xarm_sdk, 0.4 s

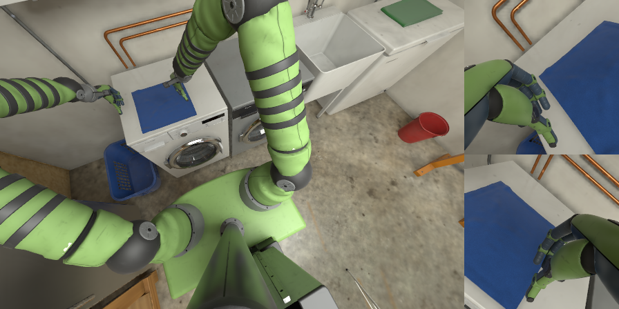R 640 -35 136, -1 0 -100, 98 21 -1, 36, tips 15 15 147, 23 66 144, 6 66 143. L 697 273 136, 0 1 -100, -98 21 0, 36, tips 15 -15 146, 23 -67 144, 6 -66 144. Camera 24 -22 761, 33 -15 -93, -42 -91 0
right.set_servo_cartesian([639.6, -35.4, 136.3, -179.4, -0.2, 102.1])
right.set_gripper_position(260)
right.move_thumb(14.9, 15.1, 146.6)
right.move_index(23.0, 66.4, 143.7)
right.move_middle(6.0, 66.1, 143.5)
left.set_servo_cartesian([697.4, 273.0, 136.4, 179.7, 0.6, -102.3])
left.set_gripper_position(259)
left.move_thumb(14.6, -15.3, 146.5)
left.move_index(23.4, -66.6, 143.7)
left.move_middle(6.2, -65.9, 144.2)

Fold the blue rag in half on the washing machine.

right.set_servo_cartesian([644.1, -90.7, 135.1, -179.9, 0.1, 97.2])
right.set_gripper_position(261)
right.move_thumb(15.0, 15.0, 146.6)
right.move_index(23.0, 66.3, 143.7)
right.move_middle(6.0, 65.3, 143.4)
left.set_servo_cartesian([643.6, 273.8, 135.3, 180.1, 0.0, -97.4])
left.set_gripper_position(257)
left.move_thumb(14.8, -15.7, 146.5)
left.move_index(23.4, -66.7, 143.7)
left.move_middle(6.1, -65.9, 144.1)
